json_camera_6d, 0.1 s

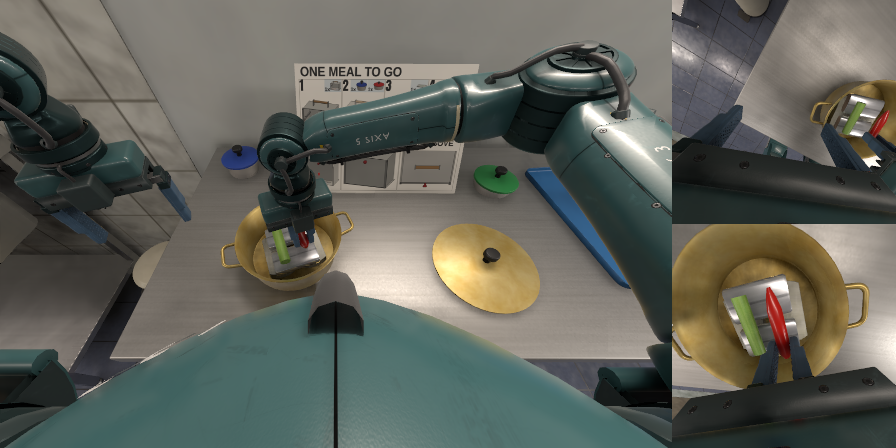R -65 27 474, 0 62 79, 93 -28 22, 17. L -298 -2 374, 0 62 79, 94 -28 22, 110. Base. Head 0 52. Camera 475, 0 -62 -79
{"right": {"position": [-0.065, 0.027, 0.474], "rotation": [-0.358, -0.734, 0.577, 0.934, -0.284, 0.219], "gripper": 0.017}, "left": {"position": [-0.298, -0.002, 0.374], "rotation": [-0.352, -0.737, 0.577, 0.936, -0.279, 0.215], "gripper": 0.110}, "base": [0.000, 0.000, 0.000], "head": [-0.001, 0.907]}

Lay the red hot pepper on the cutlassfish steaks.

{"right": {"position": [-0.065, 0.036, 0.485], "rotation": [-0.359, -0.735, 0.576, 0.933, -0.284, 0.220], "gripper": 0.014}, "left": {"position": [-0.298, -0.002, 0.374], "rotation": [-0.352, -0.737, 0.577, 0.936, -0.279, 0.215], "gripper": 0.110}, "base": [0.000, 0.000, 0.000], "head": [-0.001, 0.906]}
